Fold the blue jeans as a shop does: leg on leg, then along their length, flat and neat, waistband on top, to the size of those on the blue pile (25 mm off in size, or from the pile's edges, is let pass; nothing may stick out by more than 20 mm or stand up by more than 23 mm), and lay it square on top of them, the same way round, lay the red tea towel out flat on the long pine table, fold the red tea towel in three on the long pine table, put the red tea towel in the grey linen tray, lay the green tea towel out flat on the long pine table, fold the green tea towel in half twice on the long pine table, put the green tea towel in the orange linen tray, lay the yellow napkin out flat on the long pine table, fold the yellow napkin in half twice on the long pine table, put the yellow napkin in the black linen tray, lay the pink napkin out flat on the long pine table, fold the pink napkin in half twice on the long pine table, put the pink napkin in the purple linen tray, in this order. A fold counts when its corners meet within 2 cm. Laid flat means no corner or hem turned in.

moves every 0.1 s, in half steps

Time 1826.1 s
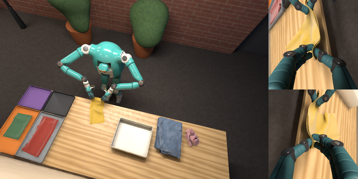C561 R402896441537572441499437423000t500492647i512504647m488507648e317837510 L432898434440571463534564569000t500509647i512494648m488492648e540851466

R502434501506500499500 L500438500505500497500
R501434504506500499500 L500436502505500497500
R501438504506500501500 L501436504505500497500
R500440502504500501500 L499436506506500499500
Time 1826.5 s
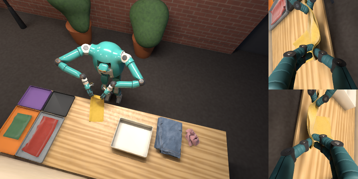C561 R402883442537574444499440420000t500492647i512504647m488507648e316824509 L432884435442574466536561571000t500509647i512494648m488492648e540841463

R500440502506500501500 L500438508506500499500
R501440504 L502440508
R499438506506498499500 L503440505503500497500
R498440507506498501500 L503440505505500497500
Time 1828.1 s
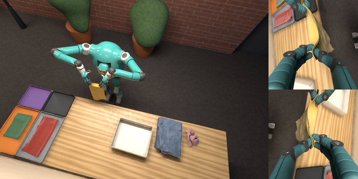C561 R404835452537582456499453412000t500492647i512504647m488507648e318794515 L435836446447582477540548578000t500509647i512494648m488492648e537810459

L501490504502500500500
R502498501
hold
hold
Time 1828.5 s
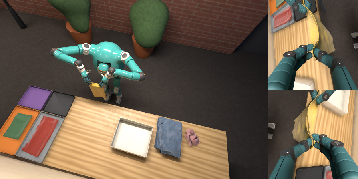C561 R405835453537582456499453412000t500492647i512504647m488507648e318793515 L435835447447582478540547579000t500509647i512494648m488492648e537809459

hold
hold
hold
hold
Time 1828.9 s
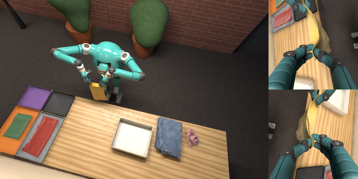C561 R405835453538582456499453412000t500492647i512504647m488507648e318793515 L435835447447582478540547579000t500509647i512494648m488492648e537809459

hold
hold
hold
hold
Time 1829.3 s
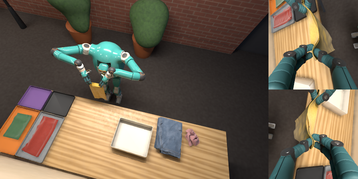C561 R405835453538582456499453412000t500492647i512504647m488507648e318793515 L435835447447582478540547579000t500509647i512494648m488492648e537809459

hold
hold
hold
hold
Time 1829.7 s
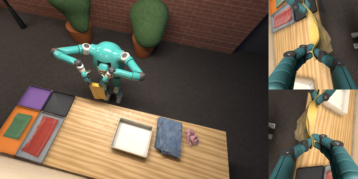C561 R405835453538582456499453412000t500492647i512504647m488507648e318793515 L435835447447582478540547579000t500509647i512494648m488492648e537809459

hold
hold
hold
hold
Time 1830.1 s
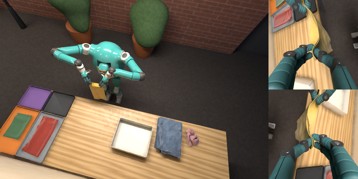C561 R405835453538582456499453412000t500492647i512504647m488507648e318793515 L435835447447582478540547579000t500509647i512494648m488492648e537809459

hold
hold
hold
hold
R500506500 L500506500
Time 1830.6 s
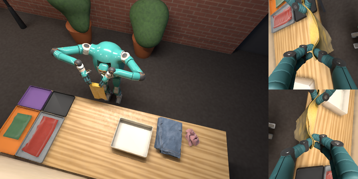C561 R405835453538582456499453412000t500492647i512504647m488507648e318793515 L435835447447582478540547579000t500509647i512494648m488492648e537809459

R500516500 L498516500
R500528500 L498528500498500500500
R500538502498500500500 L500536500
R500542502496500501500 L500542500497500503500
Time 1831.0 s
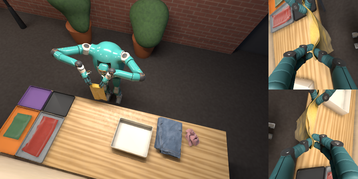C561 R405840453537582456499453412000t500492647i512504647m488507648e317796514 L434841447447582477540548578000t500509647i512494648m488492648e538812459

R500542500496500501500e496512499 L500544498
R500536498496500499500 L500538498496500501500
R498528492 L499528496496500501500
R496520482496500501500 L497520486
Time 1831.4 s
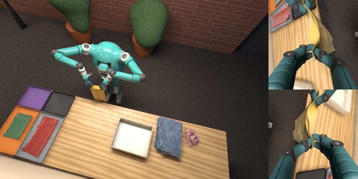C561 R405848452538580454499450413000t500492647i512504647m488507648e316799514 L434849446446580475539551577000t500509647i512494648m488492648e539817459

R493512473496500501500 L492516475497500503500
R493510461496500501500 L489512464
R488512451496500499500 L487508454496500501500
R485510448496500499500 L485508446496500501500
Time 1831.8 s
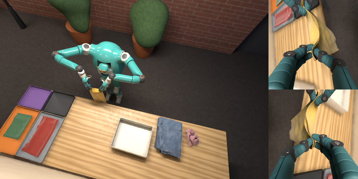C561 R403851444537579451499448415000t500492647i512504647m488507648e317802512 L432852439445579473538553576000t500509647i512494648m488492648e538819458

R485508446496500501500 L486510442497500503500
R485508446496500501500 L488508443497500503500
R487510446496500499500 L489508445496500501500
R490512451496500499500e510508483 L488508449494498501500
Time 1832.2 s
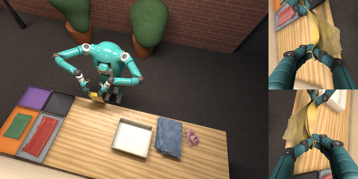C561 R400853432538578449499446416000t500492647i512504647m488507648e319805508 L429854426444578471538555575000t500509647i512494648m488492648e534822457

R491514455496500501500 L487512454e486504493
R492514457496500501500 L489516455497500503500
R488516458496502499500 L492516457497500503500
R488522458496502499500 L492520459496500501500
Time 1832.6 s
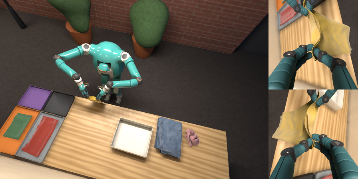C561 R398856423538576447499443417000t500492647i512504646m488507648e321807504 L427857416443576469537557573000t500509647i512494648m488492648e531824455

R488522460494500501500 L492518459494500501500
R491520461 L492518459
R489520462496500501500 L493520461497500503500
R491522461496500499500 L490520457497500503500
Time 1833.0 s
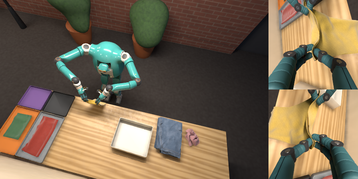C561 R395860414537575445500441419000t500492647i512504646m488507648e324811501 L425861407442574467536560571000t500509647i512494648m488492648e528827454

R490522459496500499500 L489522455496500501500
R488522458496500501500 L490520457496500501500
R485520456494502501500 L492520459497498503500
R488520458 L493520461497498503500
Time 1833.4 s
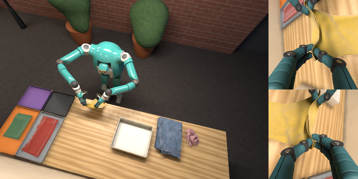C561 R393865404537573443499439421000t500492647i512504646m488507648e326816497 L423865398441573465535562570000t500509647i512494648m488492648e523830453

R488520458496500499500 L493522461496500501500
R490518457496500499500 L491522461494500501500
R488520460496500499500 L490524459
R490520459494500501500 L490522457497500503500
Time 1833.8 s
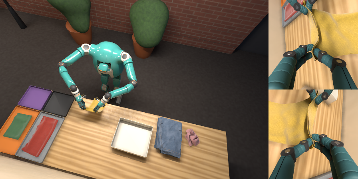C561 R391869395538571441499436423000t500492647i512504646m488507648e330820494 L421870389440571463535564568000t500509647i512494648m488492648e518833451

R493522461 L490518457497500503500
R494520465496500501500 L491516463496500501500
R493518471496500499500 L493512471496500501500
R493512479 L495508479
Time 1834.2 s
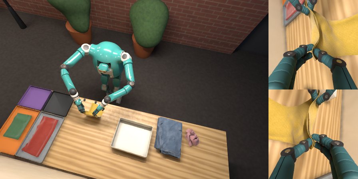C561 R389874388537570439499434425000t500492647i512504646m488507648e335825490 L419874381439570462534566567000t500509647i512494648m488492648e513836451

R497506486 L497506486
R499502494498502500500 L501502494498498500500
hold
hold
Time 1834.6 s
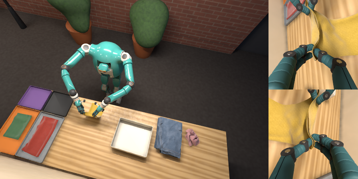C561 R389875386537569438499433425000t500492647i512504646m488507648e336826490 L419874379439569461533567566000t500509647i512494648m488492648e511836450

hold
hold
R501502504 L501500506
R502502508 L503502512
R504504516 L505504519
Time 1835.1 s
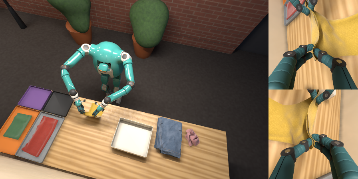C561 R389875387537569438499433425000t500492647i512504646m488507648e335826490 L419875380440569460533567566000t500509647i512494648m488492648e513836451

R503506522502498500500 L504506526502502500500
R504508526 L505508530
R507510527 L506512532
R507512531 L507516531502500500500
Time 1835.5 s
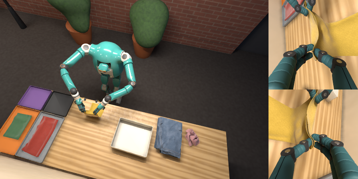C561 R390877392538569439499434425000t500492647i512504646m488507648e332825493 L420877386439570461534567567000t500509647i512494648m488492648e517837452

R509514531502500500500e486490512 L507516531
R507514529e488492509 L507516529
R509514529502500501500 L507516529502500500500
R507520529 L507520529
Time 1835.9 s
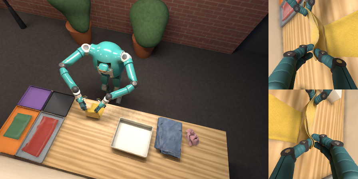C561 R392880398537570439499435424000t500492647i512504646m488507648e329824495 L422880393440570462534566567000t500509647i512494648m488492648e521839453

R506520525502500500500 L508520527
R508526525 L508526527
R506528525 L506526525502500500500
R506530525 L506526525
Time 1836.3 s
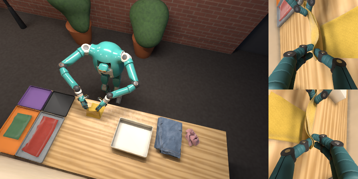C561 R393885404537571440499436423000t500492647i512504646m488507648e327826497 L423885399440571463534565568000t500509647i512494648m488492648e525841455

R504528524502500500500 L508528525
R504528524 L506528525502500500500
R504526524 L506528525
R507526527502500500500 L504528526502500500500
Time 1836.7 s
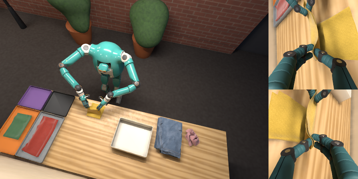C561 R394891409537571441499436423000t500492647i512504646m488507648e325829499 L425891404440571463534564568000t500509647i512494648m488492648e528845457

R508524527 L506530525503500497500
R508522527502500501500 L506526525
R508526527504500501500 L508528525
R508526525 L506528523502500500500
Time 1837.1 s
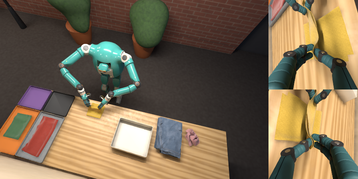C561 R396897415537573442499438422000t500492647i512504646m488507648e324833501 L426897410441572464535563569000t500509647i512495648m488492648e530848459

R506528523502500500500 L503528520504500499500
R505530519502500500500 L501528520
R504532518 L503530520
R506534515 L504534518
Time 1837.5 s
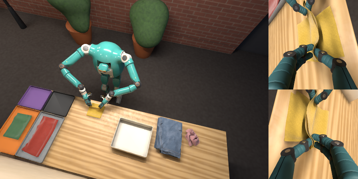C561 R397903420537573443499439421000t500492647i512504646m488507648e324837502 L427904414441573465535562571000t500509647i512495648m488492648e531851461

R505536513 L503536514
R503532512 L503532512
R502526510 L502526510
R501516506 L500518508
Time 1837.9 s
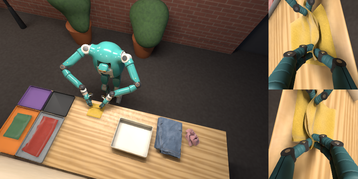C561 R397910422537573443499439421000t500492647i512504646m488507648e324842504 L427910417441573465535562571000t500509647i512495648m488492648e531855463

R499514504 L501512504
L500506502
hold
hold
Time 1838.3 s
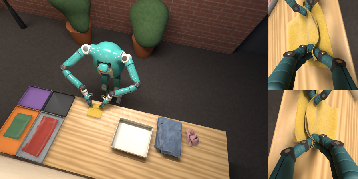C561 R397912423537573443499439421000t500492647i512504646m488507648e324843504 L428912418441573465535562571000t500509647i512495648m488492648e531856464

hold
R500498502 L500498502
R501496504 L501496506
R504496507 L504496507
R505498511 L504498509
